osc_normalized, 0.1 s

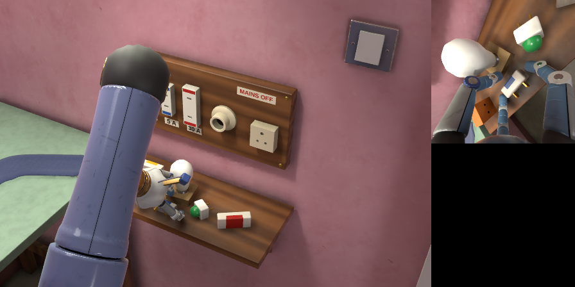R 567 165 832, 65 -4 -76, -76 5 -65, 58, tips 0 -10 146, 44 25 147, -44 25 147. Camera -210 -335 1672, 72 35 -60, 43 -90 0

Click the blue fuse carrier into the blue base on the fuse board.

[0.000, 0.000, 0.000, 0.000, 0.000, 0.000, 0.46, 0.000, 0.000, 0.000, 0.000, 0.000, 0.000, 0.000, 0.000, 0.000]
